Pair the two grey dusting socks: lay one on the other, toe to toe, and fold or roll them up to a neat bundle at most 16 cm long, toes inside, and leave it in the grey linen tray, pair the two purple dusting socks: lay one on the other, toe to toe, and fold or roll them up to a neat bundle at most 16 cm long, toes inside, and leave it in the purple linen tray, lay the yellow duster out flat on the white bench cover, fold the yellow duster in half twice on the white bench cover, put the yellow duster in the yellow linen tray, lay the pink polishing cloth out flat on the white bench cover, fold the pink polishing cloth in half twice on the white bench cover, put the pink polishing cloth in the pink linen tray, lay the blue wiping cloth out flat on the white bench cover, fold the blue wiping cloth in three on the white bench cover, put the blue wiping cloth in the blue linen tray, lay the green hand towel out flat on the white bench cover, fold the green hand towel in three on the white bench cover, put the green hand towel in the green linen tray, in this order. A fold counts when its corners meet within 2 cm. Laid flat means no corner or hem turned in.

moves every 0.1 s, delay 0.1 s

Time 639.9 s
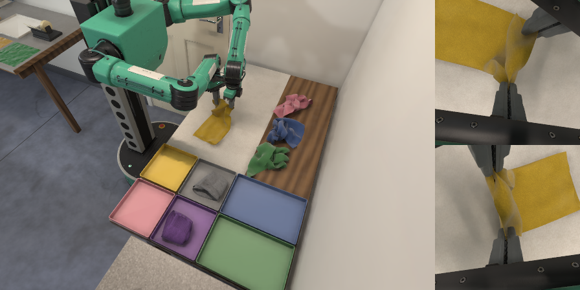C551 R503735506513594468433485427002e471661440 L521727493500600501544499590002e530640579

R488487489510490501500 L495497492501500499500
R489487488509491502500 L496497492501500499500
R490488489508491501500 L496498493
R491489490508492501500 L496498493501500499500
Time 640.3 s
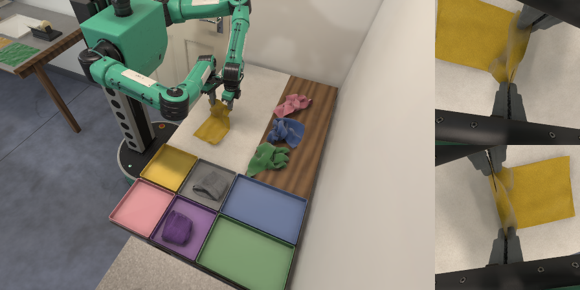C551 R499730501515597483444494417002e464659426 L519726489501600503544497590002e529639575

R492490492507493501500 L496498494
R492490492507493501500 L497498494
R493491493506494501500 L498499495500500499500
R495493495505495501500 L498499496
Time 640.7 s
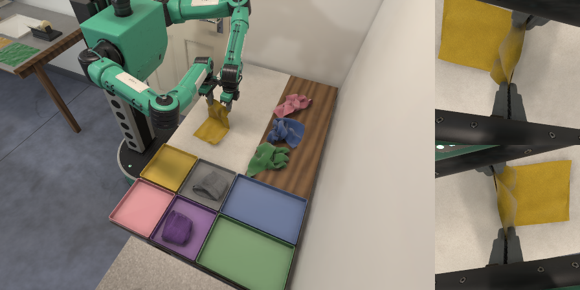C551 R496726498515599495453503412002e456658416 L517726487501600504544496590002e529639571

R497495498
R498497500 L501500500500500499500
hold
L501500500
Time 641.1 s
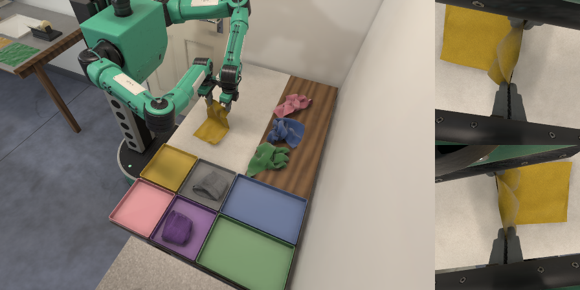C551 R495725496515599499456505410002e453658412 L517726486501600505544495589002e528639570

R498499501
hold
R499499502 L502499502
R501499505500502501500 L505498504499501499500
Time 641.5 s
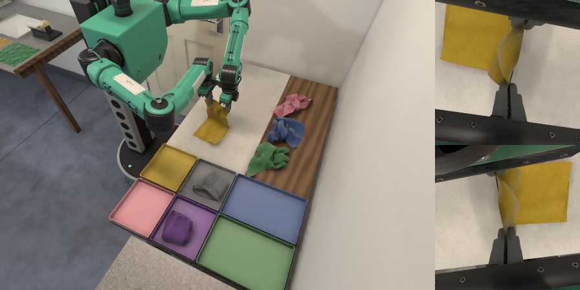C551 R495725496515599499456505410002e453658412 L517726486501600505544495589002e528639570

R504498508499503501500 L507496506498503500500
R507497510499504502500 L509496507498504500500
R508497512498504502500 L510497508497505500500
R508498512498505503500 L511498509497505500500
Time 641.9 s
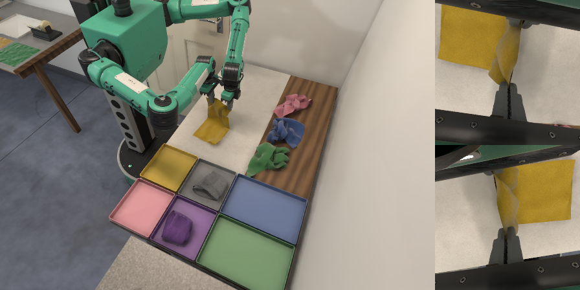C551 R498724500512599497452503412002e457658416 L520725488501600503549497587002e529639574

R509499514499505503500 L511499510498504501500e502501514
R511500515499504502500 L512500511498503500500
R512501514499503501500 L512502511
R511502514 L512503511499501499500
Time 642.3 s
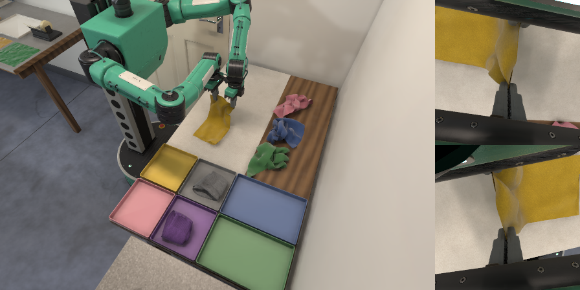C551 R502724504509599495447500415002e461659421 L524725492500600500553500585002e530639579

R509504514 L510505511
R508504512 L509505509
R507504511 L508505508
R506504509 L507505506
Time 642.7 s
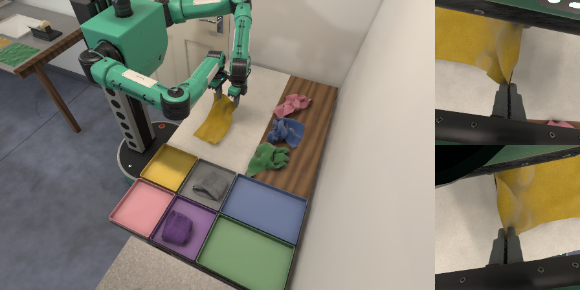C551 R507726510509599495447500415002e465660428 L528727497500600500553500585002e531641584

R504503507 L504503504
hold
L501500500
hold
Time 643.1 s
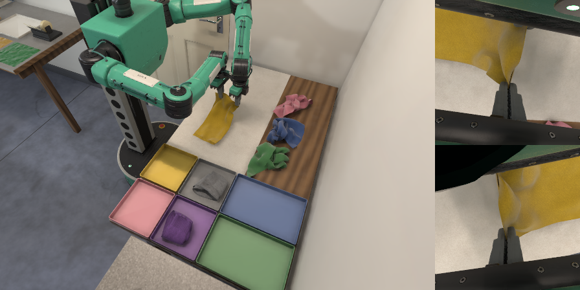C551 R509727511509599495447500415002e466661430 L529728498500600500553500585002e531642585

hold
L500500501500500500508
L500500502500500500519
L500499502
L500499502500500499510
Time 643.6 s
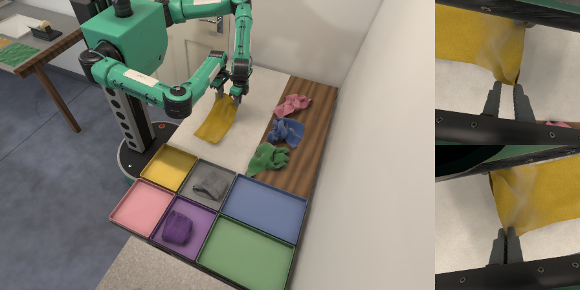C551 R508727511509599495447500415002e466661430 L529728498499600500553500585021e531642586

L500498502
L500498502500500500511
L500498502
L500499503
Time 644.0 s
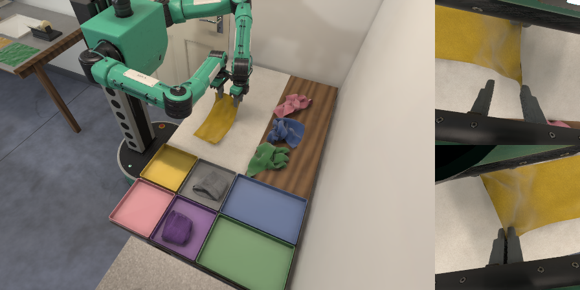C551 R508727511509599494447500416002e466661430 L530728499500600500553500585042e531642587

L501498505499500502500
L503496507499500505500e501502509
L505494510498499508500
L507493511498499509500
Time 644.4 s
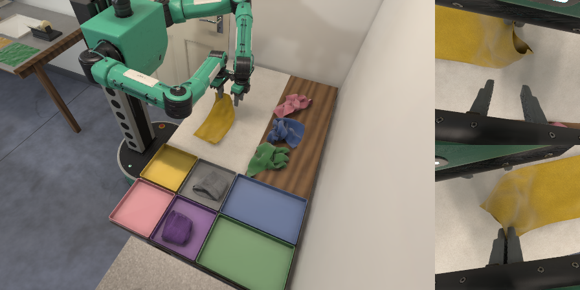C551 R508727511509599494446500416002e466661430 L531727501496600499553502585042e532642589

L507493512498499510500
L506493511498500510500
L505494510498500509500
L503495508498500507500
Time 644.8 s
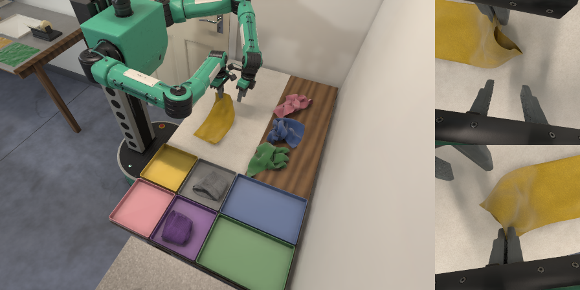C551 R508727511509599494446500416002e466661430 L534724505483598496551512585042e532645597

hold
L499498501
hold
hold
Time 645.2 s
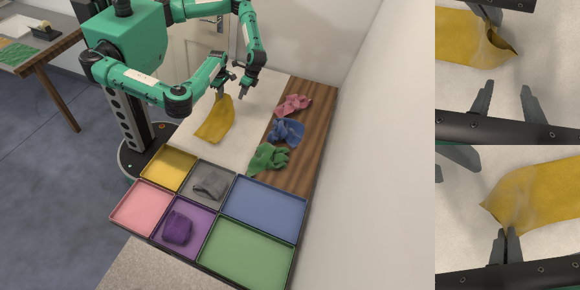C551 R509727512509599494446500416002e466661430 L535723508476597494550517585042e532647600

hold
hold
L499499500
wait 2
R497498497501500501500 L499499499
R494496494502500501500 L499497496
R492495490503500502500 L498496494
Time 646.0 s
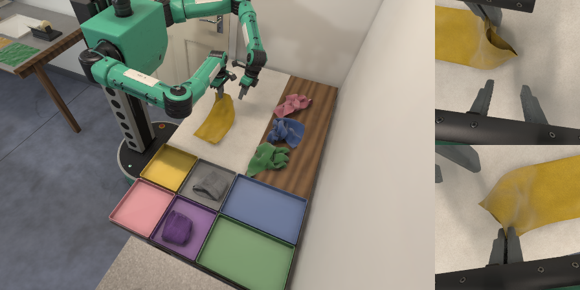C551 R508727511508600495446500416002e465661429 L535723508476597494550517585042e532647599

R491494488504500503500 L496495493
R491494486504500504500 L496494492
R490494486504500504500 L496494491e500496489
R489495484503500502500 L496494492
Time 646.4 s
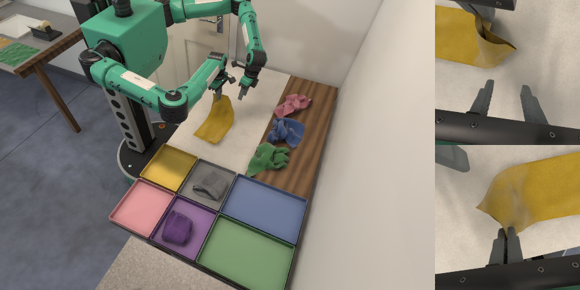C551 R505725506504600500447502416002e461661422 L534722504476597494550517585042e532645596

R488497484502500501500 L496494492
R489498485 L496494492
R490498487 L496494493
R492497489 L497495495
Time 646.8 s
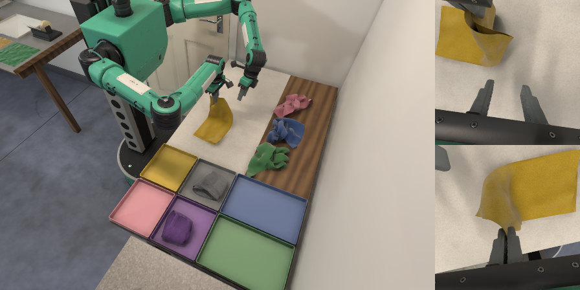C551 R501724500502600503446504416002e457661416 L533720501476597494550517585042e532645594

R493498492 L497496496
R495498495
hold
R499499500
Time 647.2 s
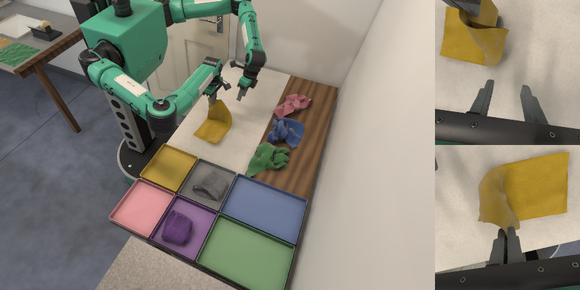C551 R498723496502600503446504416002e454661413 L532718500476597494550517585042e532644593

hold
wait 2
R499500501 L499499500
R500500501
R500499501
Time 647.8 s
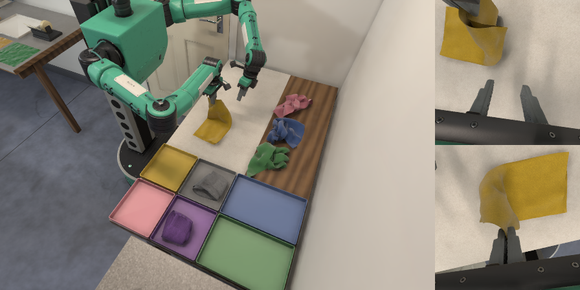C551 R498724496502600503446503416002e454661413 L532718500476597494550517585042e532644593

hold
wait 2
R501500504499500500500 L501499502500500501500
R504501508498500500500 L504500505
R508502512497500500500 L506500508499499502500
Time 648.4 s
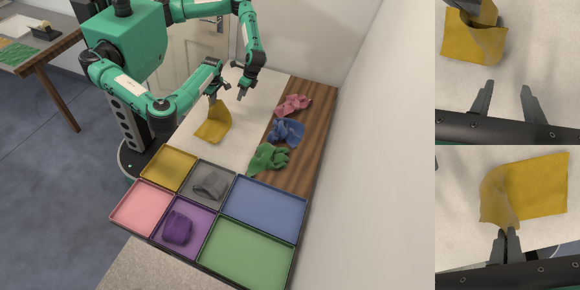C551 R499724497502600503446503416002e455661414 L533718500476597494550517585042e532644593

R510503514497500500500 L507501510499499502500
R511504517496500500500 L509502512499499502500
R511506519496500500500 L509503512499499503500e500505509
R511507520495500500500 L510504513498499503500e500505509
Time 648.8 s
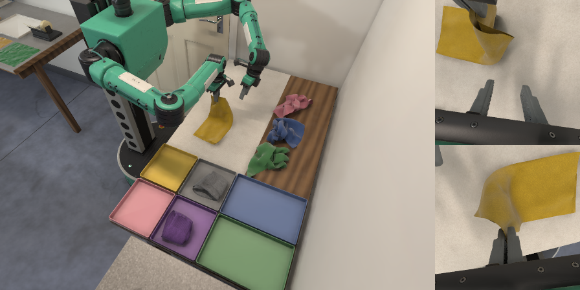C551 R503725503501600498446499416002e461661422 L536719504473596493549520585042e532646597

R511509520495500500500 L511505513498500503500
R511511519494500500500 L509507512498500503500
R511514517494501501500 L507510511499499503500
R510516515494501501500 L506511510499499503500
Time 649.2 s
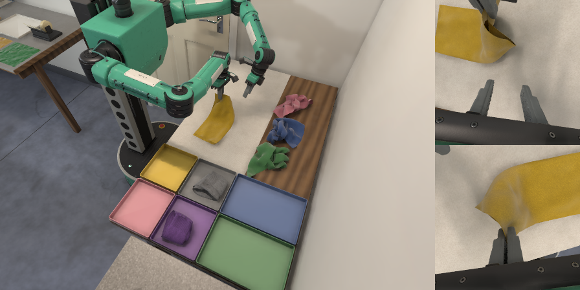C551 R509730512500599489446491416002e470662437 L541722510468594490547525585042e532650602

R509516513494500501500 L505511509499499503500
R507515511494500500500 L503512508499500503500
R505514510495500500500 L501511506499500502500
R503512508496500500500 L499510504499500502500
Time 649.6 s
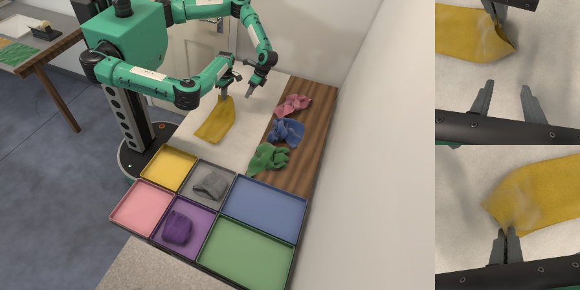C551 R513736517499598481446483418002e473664445 L543727513464593488545528585042e532653605

R502509505497500501500 L499507501
R501504503 L499504500
R500501501 L499500500500499500500
L498499500e500497498
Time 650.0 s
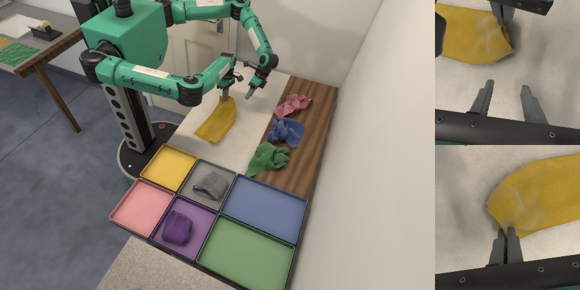C551 R514741520497597477446479418002e475666451 L544731514463592487544530585042e532656605

Le500498498
hold
hold
hold
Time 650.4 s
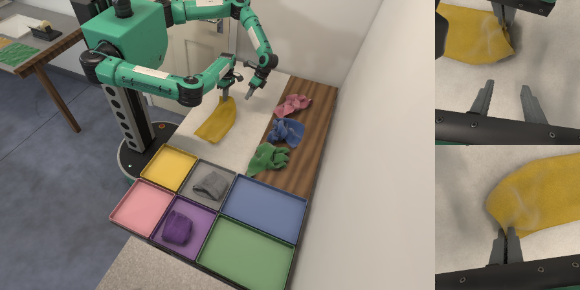C551 R514741520498597477446479418002e475667451 L543731514463592487544530585042e532655606

hold
R499501500498501501500
R500504501497501503500
R501507502495501505500
R501509502494501506500
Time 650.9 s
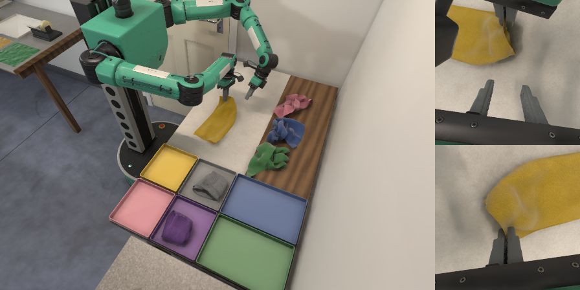C551 R514742520494596474446475419002e476668455 L544731514463592487544530585042e532655606

R501510503493501507500
R500510503493502508500
R500511502493502508500
R501512502493501508500
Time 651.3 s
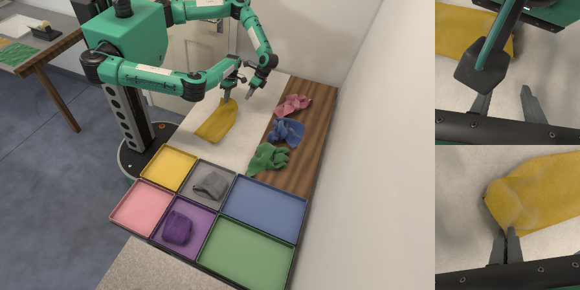C551 R515746521485593466447463423002e477670463 L544731514463592487544530585042e532655605

R501512502493500508500
R499510501493500507500
R498507501495500506500
R498505501496500504500
